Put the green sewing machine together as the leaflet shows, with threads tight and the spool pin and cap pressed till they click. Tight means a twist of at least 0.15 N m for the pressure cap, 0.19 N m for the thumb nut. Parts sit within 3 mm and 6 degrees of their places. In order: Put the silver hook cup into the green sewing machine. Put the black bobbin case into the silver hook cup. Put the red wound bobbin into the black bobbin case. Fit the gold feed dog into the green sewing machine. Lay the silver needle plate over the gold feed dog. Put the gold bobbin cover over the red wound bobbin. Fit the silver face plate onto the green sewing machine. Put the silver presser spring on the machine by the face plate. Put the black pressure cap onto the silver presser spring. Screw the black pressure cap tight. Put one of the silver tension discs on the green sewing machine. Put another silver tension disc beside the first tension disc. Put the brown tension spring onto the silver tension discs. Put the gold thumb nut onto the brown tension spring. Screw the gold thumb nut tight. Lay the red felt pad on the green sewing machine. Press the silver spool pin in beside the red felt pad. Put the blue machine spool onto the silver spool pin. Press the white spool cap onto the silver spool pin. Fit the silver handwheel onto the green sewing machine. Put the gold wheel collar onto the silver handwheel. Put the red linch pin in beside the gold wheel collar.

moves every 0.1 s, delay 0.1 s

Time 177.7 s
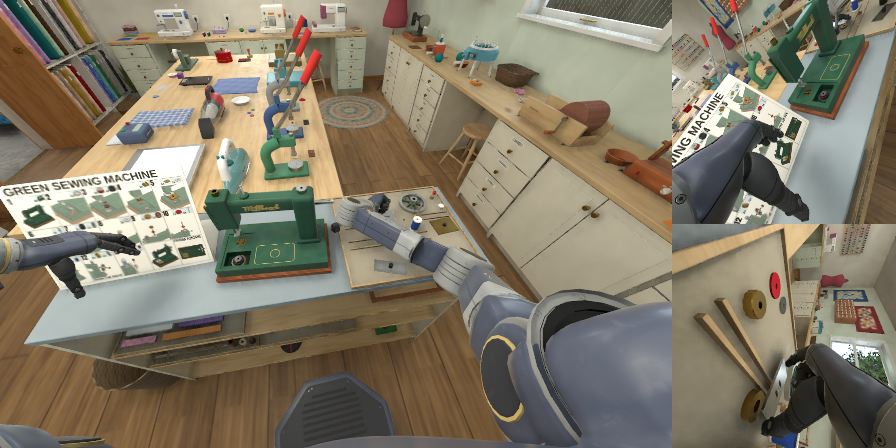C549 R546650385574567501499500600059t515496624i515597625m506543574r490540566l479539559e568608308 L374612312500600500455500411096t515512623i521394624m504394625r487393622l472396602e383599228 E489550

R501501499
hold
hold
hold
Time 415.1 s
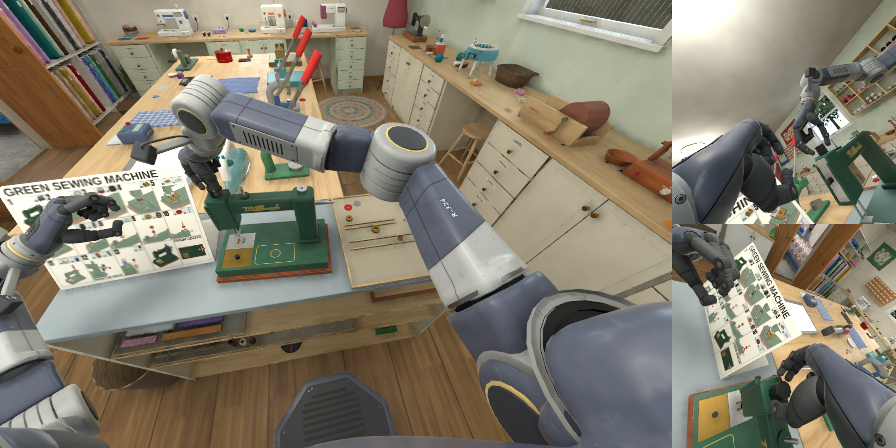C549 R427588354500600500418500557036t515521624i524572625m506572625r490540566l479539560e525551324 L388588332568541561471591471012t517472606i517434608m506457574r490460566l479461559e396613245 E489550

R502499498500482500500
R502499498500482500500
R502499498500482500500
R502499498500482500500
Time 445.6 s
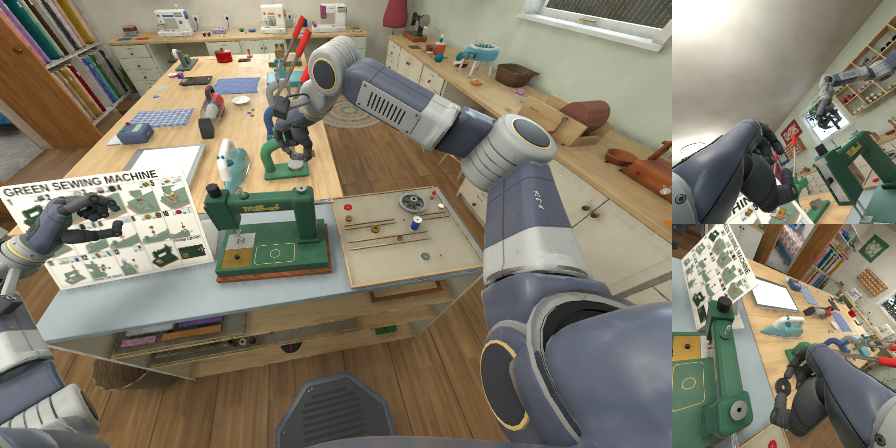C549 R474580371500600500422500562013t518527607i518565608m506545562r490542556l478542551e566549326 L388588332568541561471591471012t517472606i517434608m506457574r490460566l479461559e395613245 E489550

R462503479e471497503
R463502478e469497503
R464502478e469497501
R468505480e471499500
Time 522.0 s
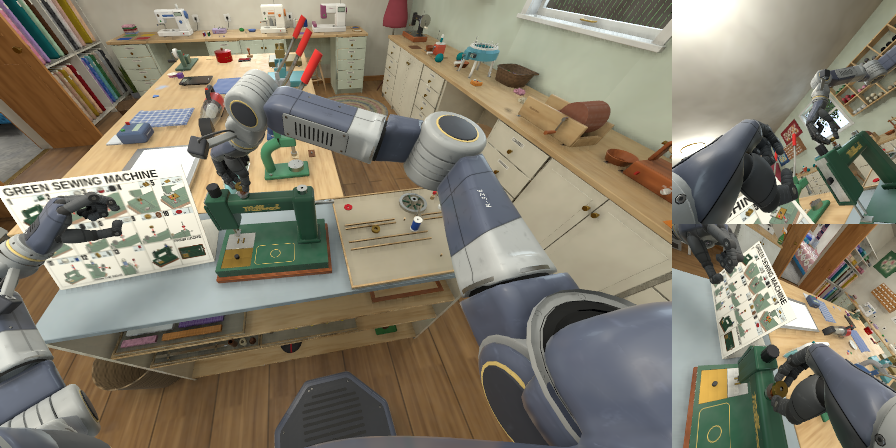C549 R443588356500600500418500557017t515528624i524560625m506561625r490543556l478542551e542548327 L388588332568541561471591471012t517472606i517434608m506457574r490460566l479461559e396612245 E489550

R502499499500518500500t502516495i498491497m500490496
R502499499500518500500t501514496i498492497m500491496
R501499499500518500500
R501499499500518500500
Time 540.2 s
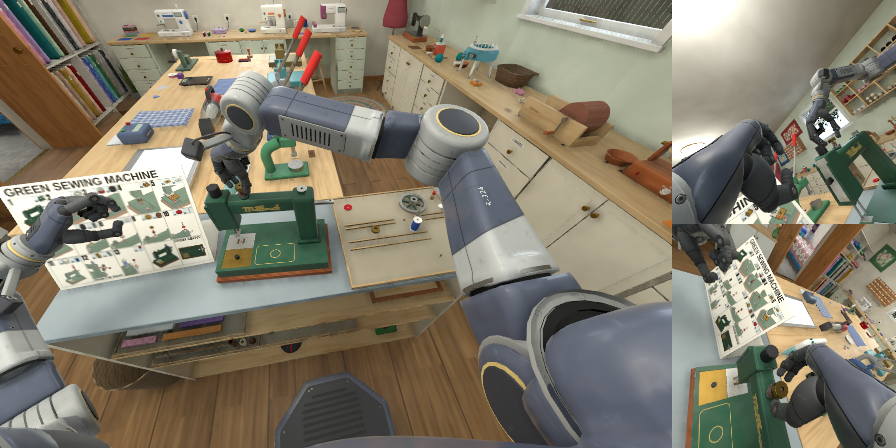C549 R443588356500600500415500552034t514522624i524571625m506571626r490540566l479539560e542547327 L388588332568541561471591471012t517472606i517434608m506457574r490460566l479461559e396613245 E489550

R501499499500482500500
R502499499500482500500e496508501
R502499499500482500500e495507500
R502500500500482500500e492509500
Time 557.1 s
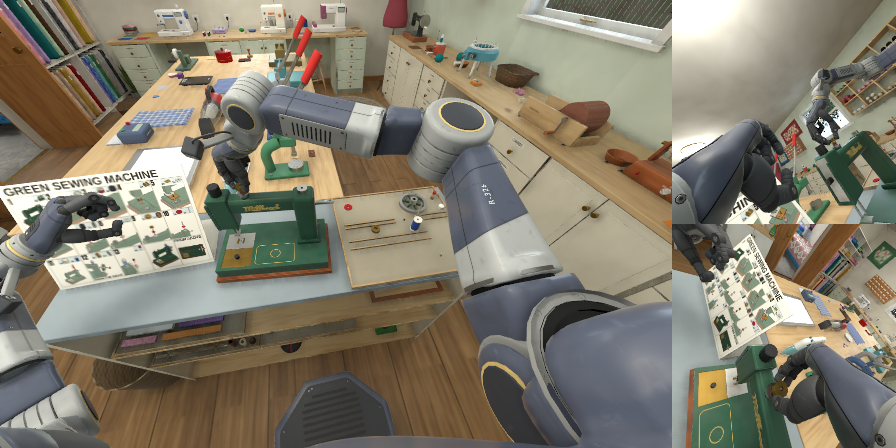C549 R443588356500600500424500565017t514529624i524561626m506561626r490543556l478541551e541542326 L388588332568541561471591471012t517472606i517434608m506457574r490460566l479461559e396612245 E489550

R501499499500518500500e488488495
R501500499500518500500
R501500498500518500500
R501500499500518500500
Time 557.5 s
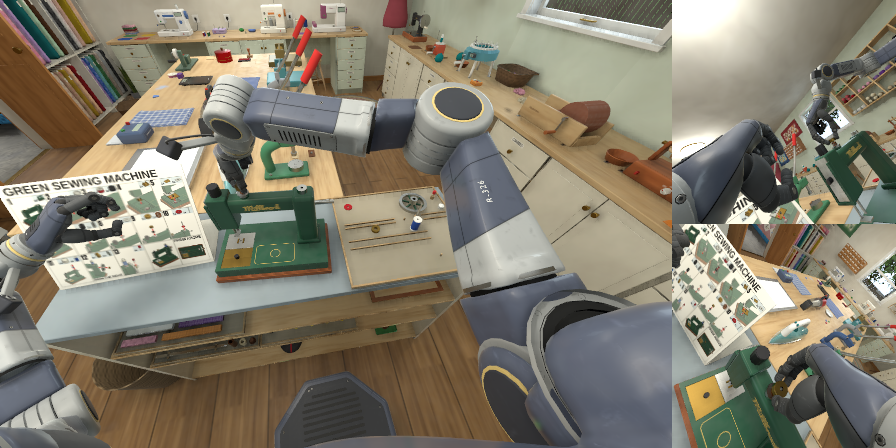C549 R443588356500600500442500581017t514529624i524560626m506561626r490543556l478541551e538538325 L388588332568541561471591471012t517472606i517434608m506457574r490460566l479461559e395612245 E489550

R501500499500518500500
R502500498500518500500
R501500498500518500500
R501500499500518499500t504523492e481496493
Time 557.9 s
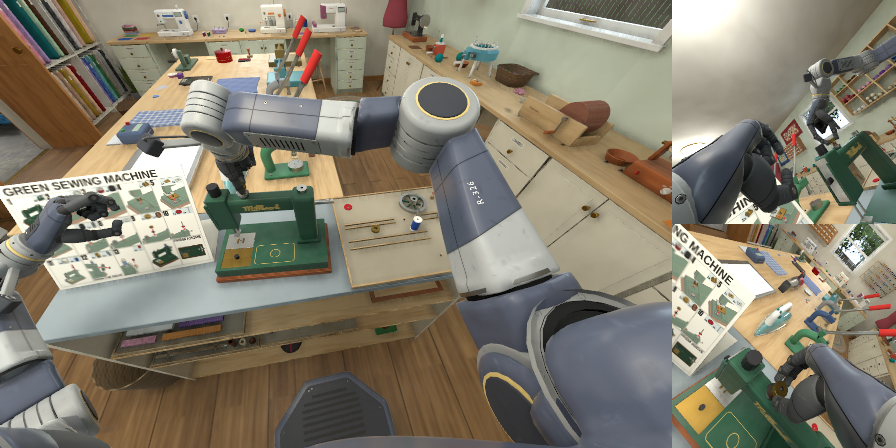C549 R443588356500600500466500594017t514529624i524560626m507561626r490543556l478541551e532536323 L388588332568541561471591471012t517472606i517434608m506457574r490460566l479461559e395612245 E489550

R501500499500518500500e480496492
R501500499500518500500
R501500499500518500500
R501500499500518500500
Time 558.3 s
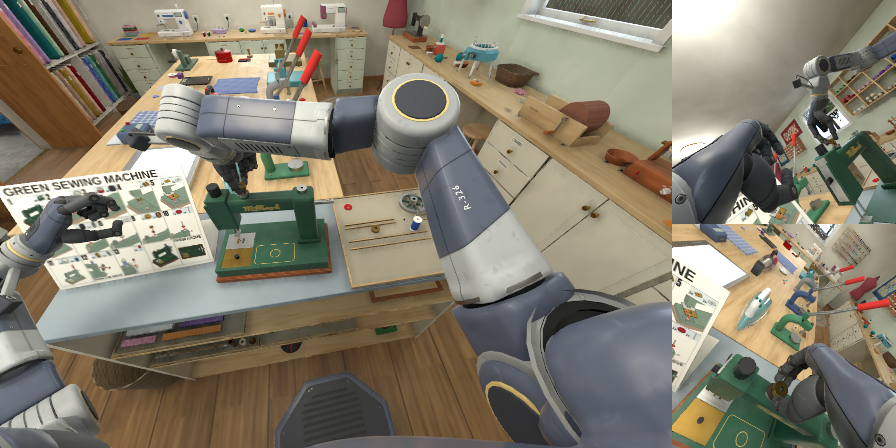C549 R443588356500600500493500600017t514529624i524560626m506561626r490543556l478541551e524535320 L388588332568541561471591471012t517472606i517434608m506457574r490460566l479461559e395612245 E489550

R502500499500518500500
R501500499500518500500
R501499499500518500500
R501499499500517500500
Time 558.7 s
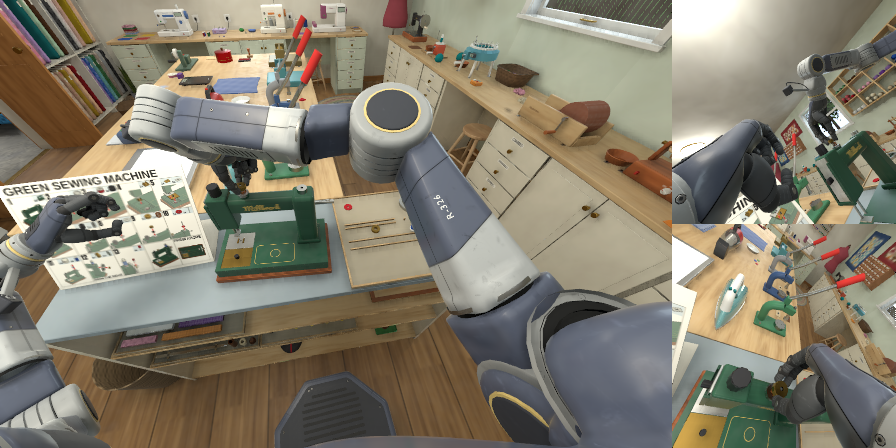C549 R443588356500600500524500597017t514529624i524560626m506561626r490543556l478541551e514537316 L388588332568541561471591471012t517472606i517434608m506457574r490460566l479461559e395612245 E489550

R501500499500517500500
R501499499500518500500e476505485
R501499499500518500500
R501500499500514500500t505523492
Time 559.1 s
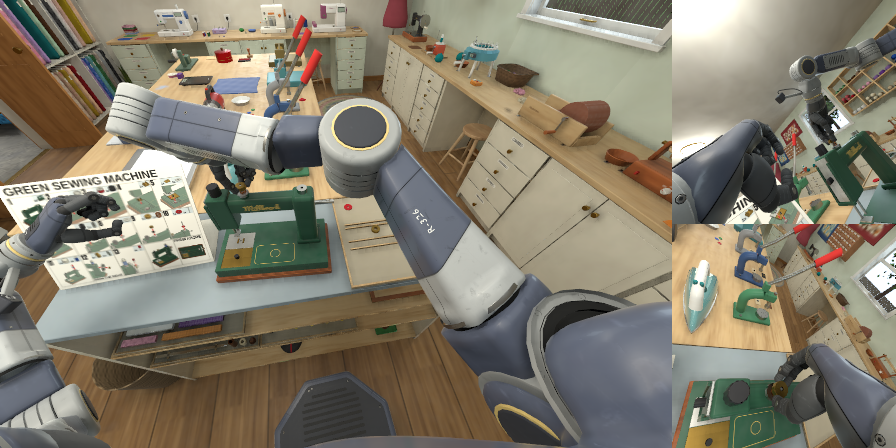C549 R443588356500600500546500589017t514529624i524560626m506561626r490543556l478541551e507539312 L388588332568541561471591471012t517472606i517434608m506457574r490460566l479461559e395612245 E489550

R502499499500510500500
hold
hold
hold
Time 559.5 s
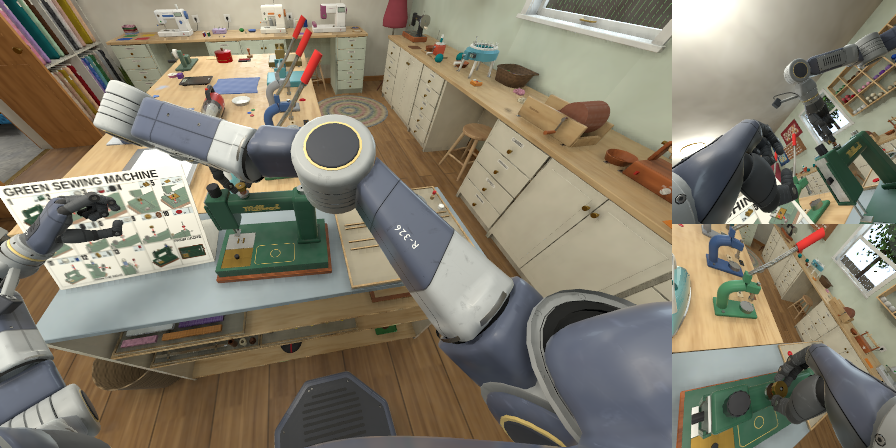C549 R443588356500600500560500580017t515529624i524560626m506561626r490543556l478541551e501541308 L388588332568541561471591471012t517472606i517434608m506457574r490460566l479461559e396612245 E489550

Rt502512497i499494498m500494497
Rt499500500i500499500m500499500
Rt500499500i500502500m500502500
Rt500498500i500503500m500503500
Rt500497500i500504500m500504500
Rt501493500i500509500m500509500r500499502l500499502
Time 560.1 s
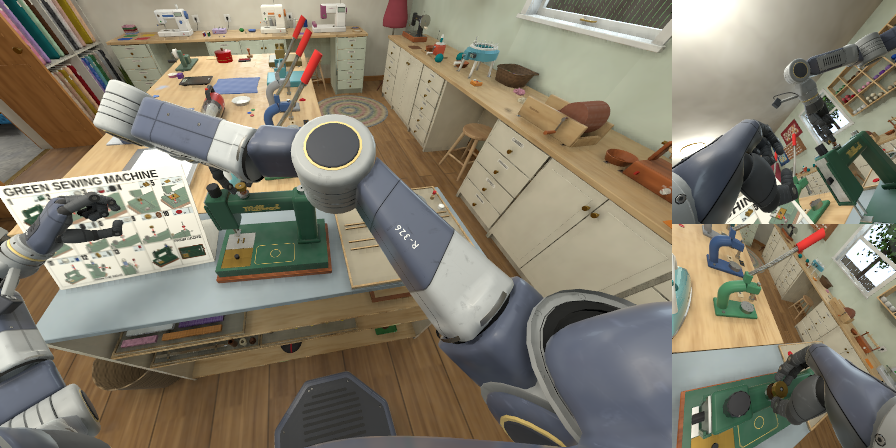C549 R443588356500600500560500580023t514526624i524563626m507565626r490543556l478541551e501541307 L388588332568541561471591471012t517472606i517434608m506457574r490460566l479461559e396612245 E489550

Rt501494500m500508500r500497503l501497503
Rt501498500m500505499r500498506l500498505
Rt500501500r500499504l500499503
Rr500500503l500500502
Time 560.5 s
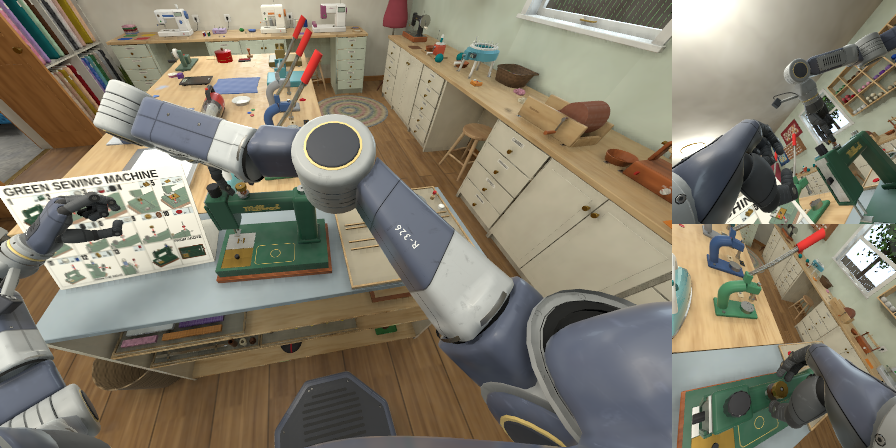C549 R443588356500600500560500580036t515521624i524571626m507572626r490540561l478539555e501541308 L388588332568541561471591471012t517472606i517434608m506457574r490460566l479461559e396613245 E489550

R502500499500498500500r500500502l501500502
R502500499500495500500r500500502
R502499498500490500500r500500502
R502499498500485500500r500500502l500500502
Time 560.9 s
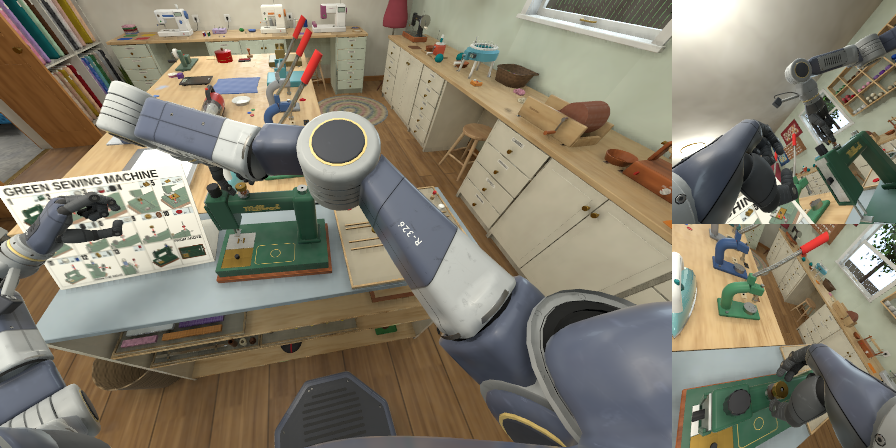C549 R443588356500600500555500583034t515522625i524571626m507572625r490540563l479539557e503541309 L388588332568541561471591471012t517472606i517434608m506457574r490460566l479461559e396613245 E489550

R502499499500483501500r500500502
R502500498500482501500
R501500498500482500500l500500501e518493509
R501499498500482500500
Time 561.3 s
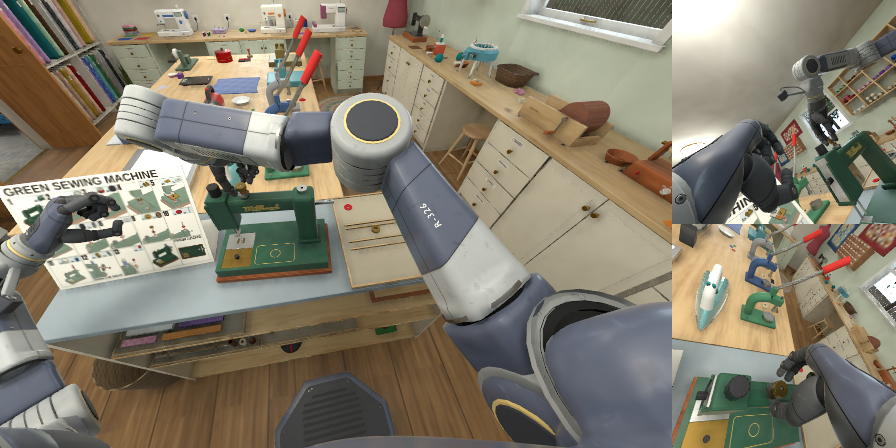C549 R443588356500600500528500596034t515522625i524571626m507572625r490540566l479539559e513537315 L388588332568541561471591471012t517472606i517434608m506457574r490460566l479461559e396613245 E489550

R501499498500482500500
R502499499500482500500
R502499499500482500500
R502499499500482501500
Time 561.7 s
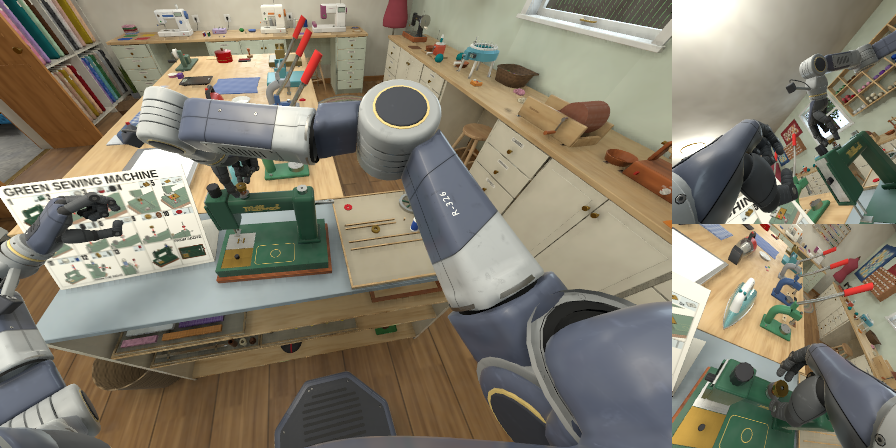C549 R443588356501600500501500600034t515522625i524571626m507572625r490540566l479539560e522536319 L388588332568541561471591471012t517472606i517434608m506457574r490460566l479461559e396613245 E489550

R502499499500483501500e517498506
R502500499500483500500e515498505
R501500499500482500500
R501500499499482500500
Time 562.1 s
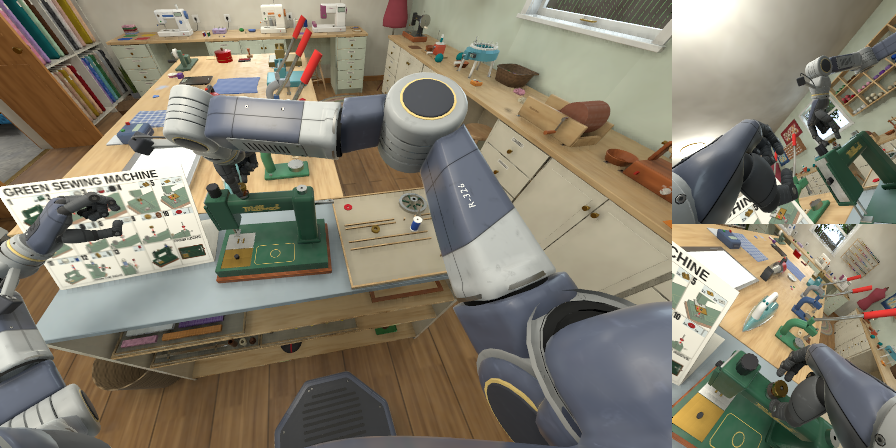C549 R443588356500600501474500597034t515522625i524571626m507572625r490540566l479539560e529535322 L388588332568541561471591471012t517472606i517434608m506457574r490460566l479461559e396613245 E489550

R502500499499482500500
R502499499500482501500
R502499499500482501500e513504504
R501499499500482500500
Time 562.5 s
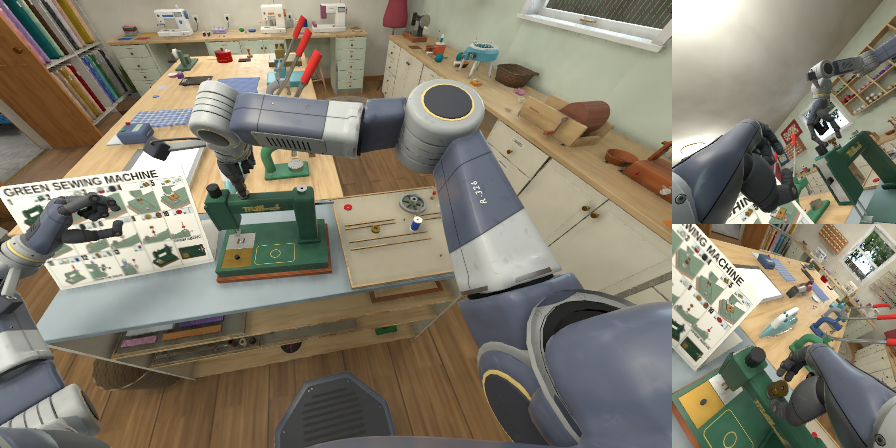C549 R443588356500600500451500587034t515522625i524571626m507572625r490540566l479539560e535537324 L388588332568541561471591471012t517472606i517434608m506457574r490460566l479461559e396612245 E489550

R501499499500482500500
R501499499500483501500
R502499500500483501500
R502499499500482500500
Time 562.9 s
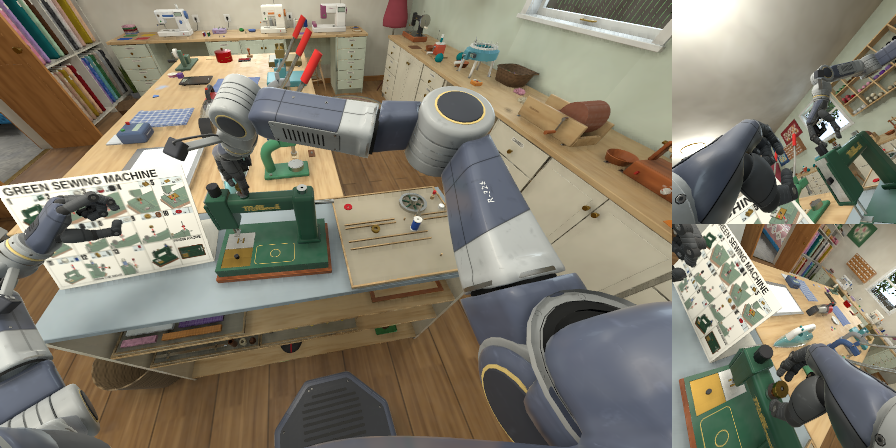C549 R443588356500600500427500569034t515522625i524571626m507572625r490540566l479539560e541541326 L388588332568541561471591471012t517472606i517434608m506457574r490460566l479461559e395612245 E489550

R502499499500482500500e505510503
R501499499500482500500e503510503
R501499499500482500500e501512503
R502500499500482500500e500513502
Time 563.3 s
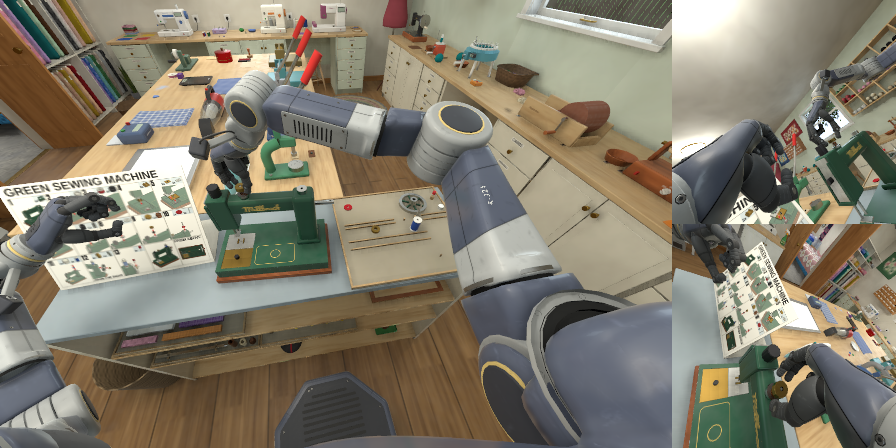C549 R443589356500600500411500546034t515522625i524571626m507572625r490540566l479539560e542547327 L388589332568541561471591471012t517472606i517434608m506457574r490460566l479461559e396613245 E489550

R502501499500482501500e498513502
R502500499500482501500
R502499499500482500500
R501499498500482500500
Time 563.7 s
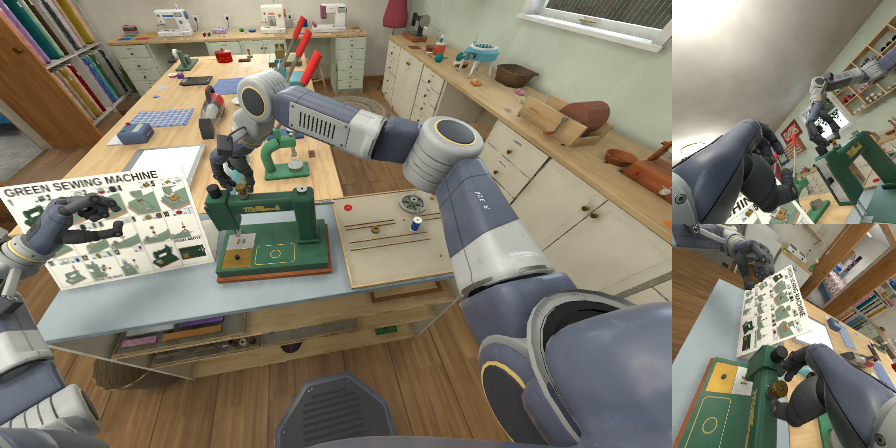C549 R443589356500600500403500524034t515522625i524571626m507572625r490540566l479539560e542550328 L388589332568541561471591471012t517472606i517434608m506457574r490460566l479461559e396613245 E489550

R501500498500482500500
R501499498500482500500
R502499498500482500500
R502499498500482500500
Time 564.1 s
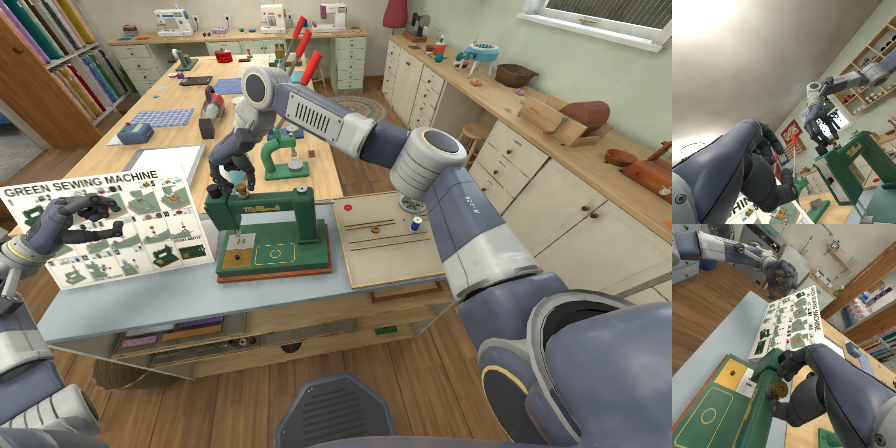C549 R443589356500600500400500493034t515522625i524571626m507572625r490540566l479539560e536555327 L388589332568541561471591471012t517472606i517434608m506457574r490460566l479461559e396613245 E489550

R502499499501482500500
R502499499501482500500
R501499499500484500500
R501500499500488500500
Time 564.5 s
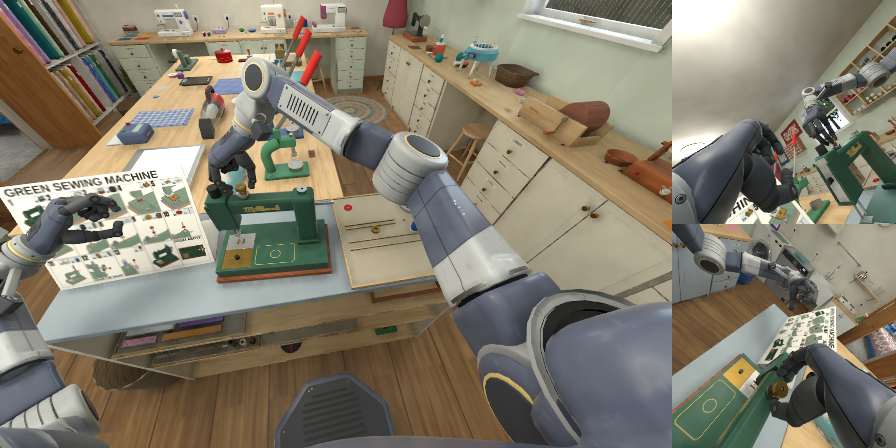C549 R443589356500600500406500467034t515522625i524571626m507572625r490540566l479539560e528555325 L388589332568541561471591471012t517472606i517434608m506457574r490460566l479461559e396613245 E489550

R502500498500493500500
R502499498500497500500
R502499499
hold
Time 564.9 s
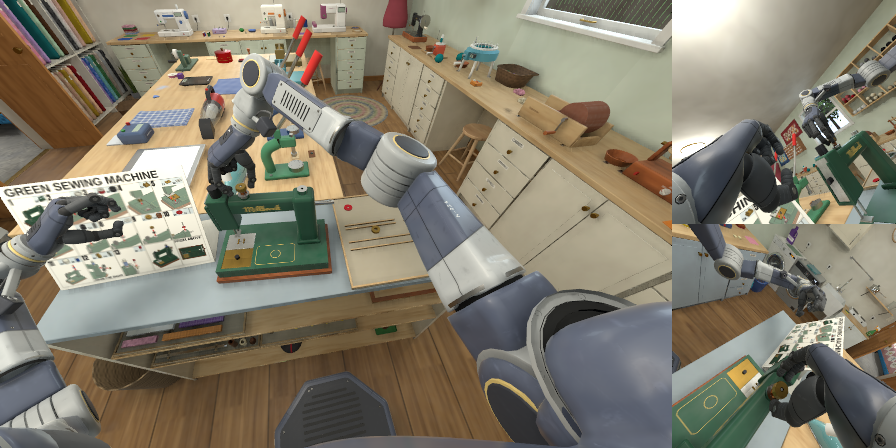C549 R443589356500600500408500461034t515522625i524571626m507572625r490540566l479539560e526555324 L388589332568541561471591471012t517472606i517434608m506457574r490460566l479461559e396613245 E489550

hold
Rt500506500i499493500m500495500
hold
Ri500493500m500495500
Ri500493500m500495500
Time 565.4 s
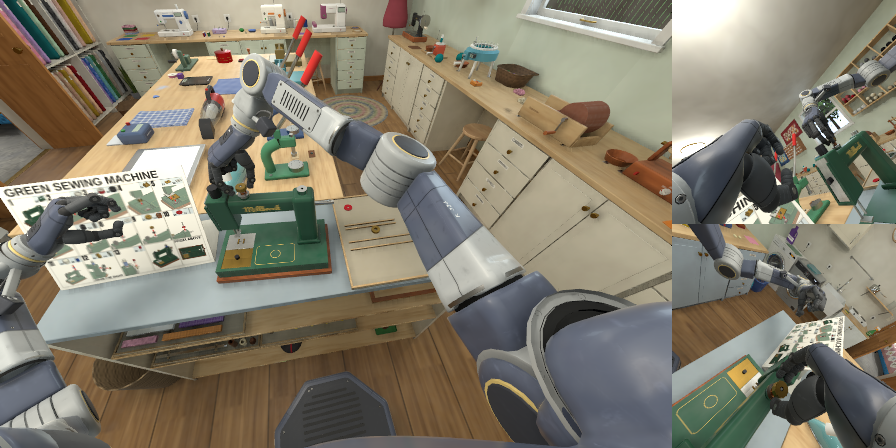C549 R443589356500600500408500461025t515526625i523565626m507568625r490540566l479539560e526555324 L388589332568541561471591471012t517472606i517434608m506457574r490460566l479461559e396613245 E489550

Rt500500499i500493500m500495500
Ri500493500m500495500
Ri500499499m500495500
Rm500495500
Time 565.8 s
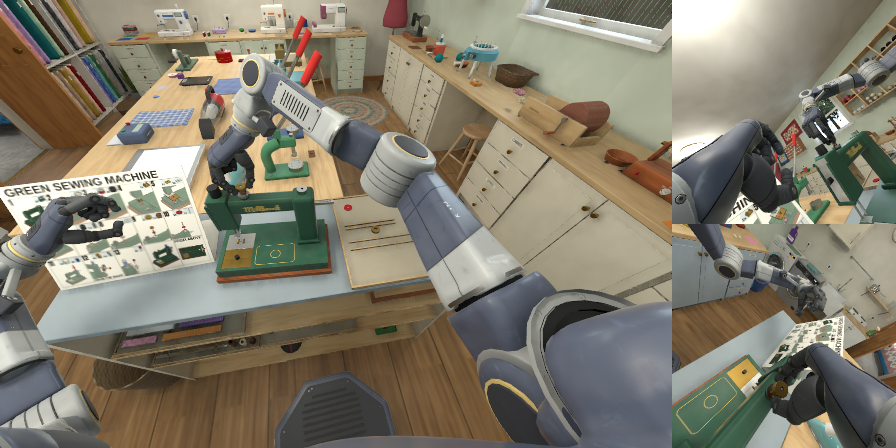C549 R443589356500600500408500461021t515525624i524560627m507562626r490540566l479539560e526555324 L388589332568541561471591471012t517472606i517434608m506457574r490460566l479461559e396613245 E489550

Rt501506499i499494498m500498499
R503499499t501514497i498489497m499495497r500501498l500501498
Rt501517496i498487497m499493496r500500497l501500497
Rt502517495l501500497
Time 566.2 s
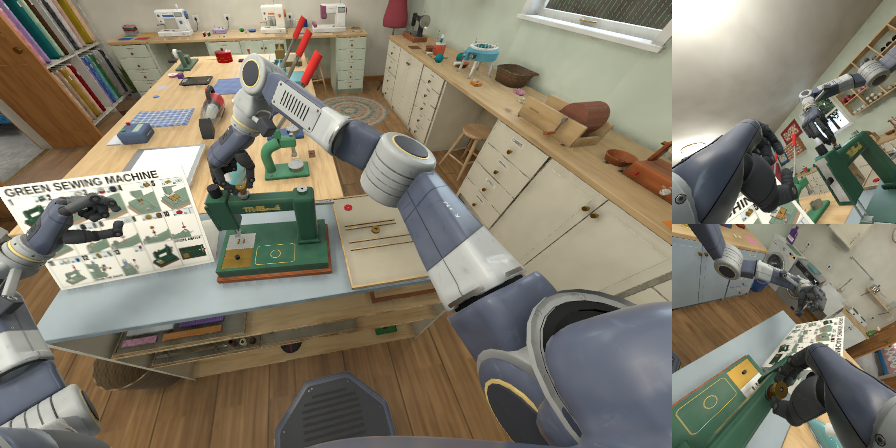C549 R443589356500600500408500461018t515527624i524559626m506561625r490541565l479539558e526555324 L388589332568541561471591471012t517472606i517434608m506457574r490460566l479461559e396613245 E489550

Rt502519495i497487496m500492496r500500497l501500498
R502499499500502500500t503522493i497486494m500490495r500500497l500500498
R502499499500506500500t502515496i498489496m500493497l500500498e506497502
R502499499501510500500r500500497l500500498
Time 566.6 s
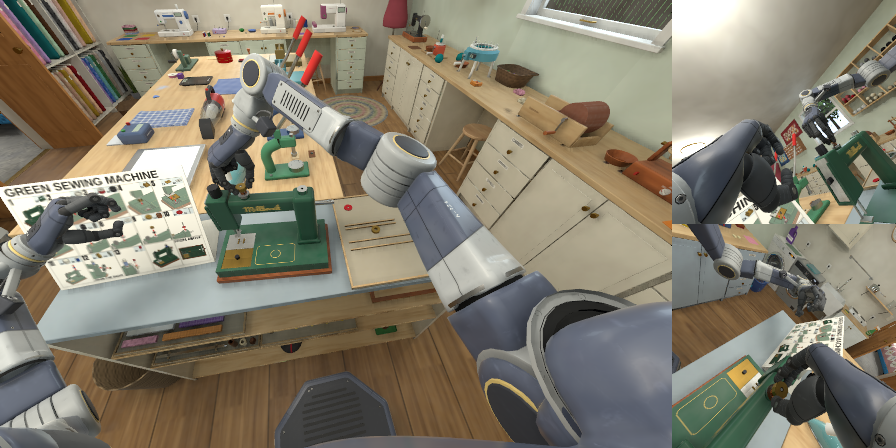C549 R443589356500600499407500463017t514527624i524558626m506561625r490540561l479539555e527554325 L388589332568541561471591471012t517472606i517434608m506457574r490460566l479461559e396613245 E489550

R502499499501515500500t502516495i497489496l500501498
R502499499500518500500t503519495i497488496m499492497r500501497l500501498
R502499499500518500500t504521494m499491496l500501498
R501499499500518501500t504522493i497486495m499490495r500501498l500501498
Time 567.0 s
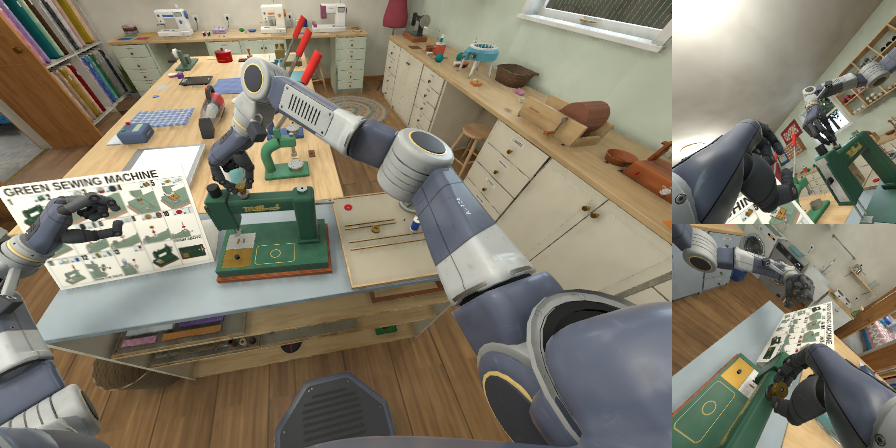C549 R443588356500600500402500482017t514527624i525558626m506561625r490540559l479540553e534554327 L388588332568541561471591471012t517472606i517434608m506457574r490460566l479461559e396613245 E489550

R501499499500518501500t504518495i497488496m500491496
R501499499500518500500t504515496i497490496m500493497r500501499l500501499
R501499499500518500500e508490500
R501499499500518500500r499501499
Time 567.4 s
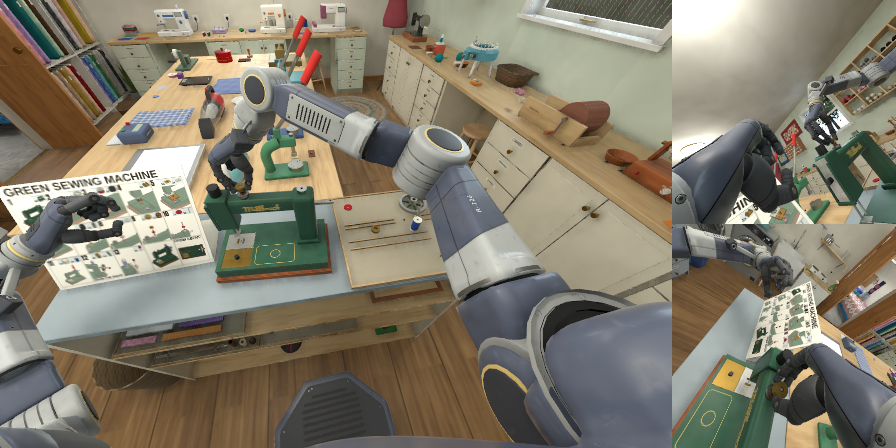C549 R443588356500600500400500509017t514527624i525558626m506561625r490541557l478541551e539553328 L388588332568541561471591471012t517472606i517434608m506457574r490460566l479461559e395613245 E489550

R502499499500518500500r499501499
R502499499500518500500
R501499499500518500500
R501499499501518500500
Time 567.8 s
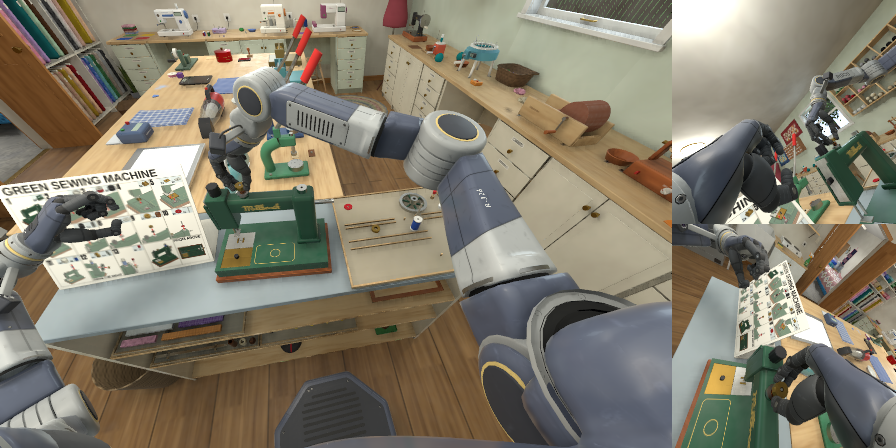C549 R443588356500600500407500536017t515527624i525558626m506561625r490542556l478542551e542548327 L388587332568541561471591471012t517472606i517434608m506457574r490460566l479461559e395612245 E489550

R502499499501518500500e497486497
R502499499500518500500e496486497
R501499499500518500500e493488497
R501499499500518500500e491489496
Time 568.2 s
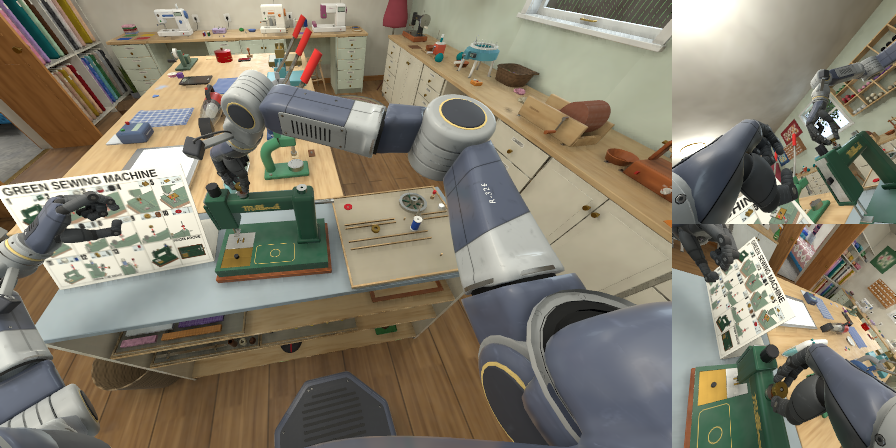C549 R443588356500600500422500562017t515527624i525559626m506561625r490542556l478542551e541541326 L388588332568541561471591471012t517472606i517434608m506457574r490460566l479461559e396612245 E489550

R501499499500518500500
R501499499500518500500
R501499499500518500500
R501499499500518500500t503517495i497489496r500501500
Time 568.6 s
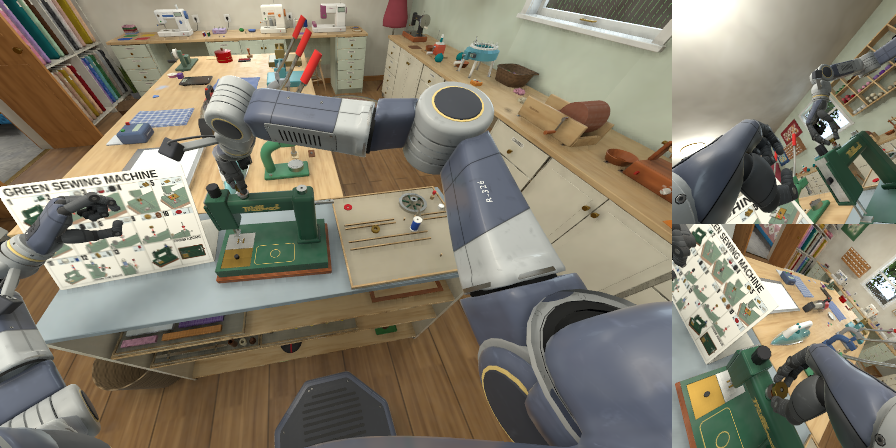C549 R443588356500600500439500579017t515527624i525558626m506561625r490542556l478542551e538538325 L388588332568541561471591471012t517472606i517434608m506457574r490460566l479461559e395612245 E489550

R501499499500518500500
R501498499500518500500t504519494i497488496m500492497e484493494
R501498499500518500500t504517495i497489496m500493497e483493493
R501499499500518500500t504516495m500494497
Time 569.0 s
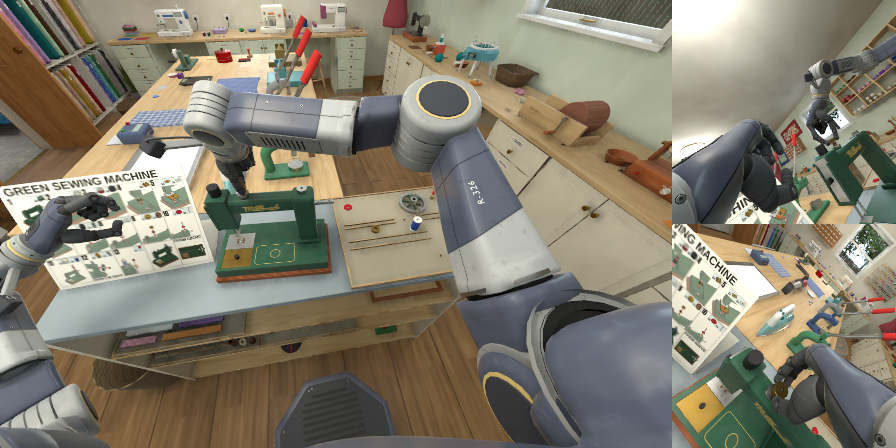C549 R443588356500600500463500593017t514527624i524558626m506561625r490543556l478542551e532536322 L388588332568541561471591471012t517472606i517434608m506457574r490460566l479461559e395612245 E489550

R502498499500518500500t504518495m500493497
R502498499500518500500t504521494i498487496m500492497
R501499499501518500500t504523493i498486495m499491496
R501499498501518500500t503516495i498489496m499494497
